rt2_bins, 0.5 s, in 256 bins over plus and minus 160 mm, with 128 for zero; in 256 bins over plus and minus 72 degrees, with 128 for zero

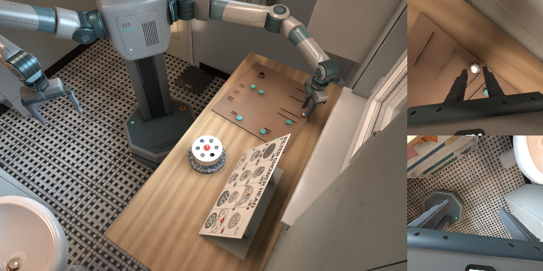R 446 -403 251, 0 0 -100, 0 -100 0, 128. L 648 641 56, 0 -1 -100, 99 -17 0, 41. Base. Camera 1245 -96 1088, -52 18 -84, 35 94 -1

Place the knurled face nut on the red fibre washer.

0 128 128 128 128 128 128 0 128 129 127 128 128 128 174 128 128 128
